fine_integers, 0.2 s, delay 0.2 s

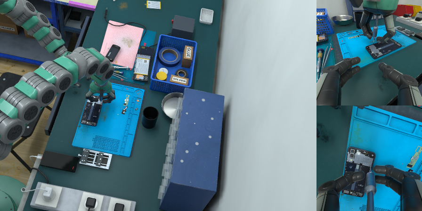R 665 162 40, -1 -1 -100, 99 -14 -1, 17, tips 0 -18 129, 12 16 130, -12 16 130. L 611 279 51, 47 -72 -51, -84 -54 0, 40, tips 0 29 145, 12 -28 146, -12 -28 147. Camera 455 -762 1531, 26 48 -84, 95 -29 13
66461,16172,4039,-23730,-20520,246,1681,0,-1756,12949,1152,1624,13045,-1151,1647,13007,61085,27937,5129,20967,-11453,11891,3980,0,2899,14515,1152,-2793,14648,-1151,-2788,14660

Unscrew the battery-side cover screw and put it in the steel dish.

66627,16494,3712,-28818,-12601,254,1698,0,-1748,12950,1152,1647,13050,-1151,1701,12988,61090,27940,5125,20967,-11453,11890,3998,0,2910,14512,1151,-2805,14642,-1152,-2799,14654
